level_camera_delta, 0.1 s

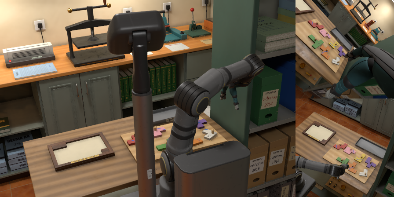R 289 674 1328, 0 100 0, -38 0 93, 81, tips 13 -10 103, 18 89 104, 3 90 105. Base. Camera 1851, -2 44 90, 100 5 0

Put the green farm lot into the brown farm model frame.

R499500500 B516474507
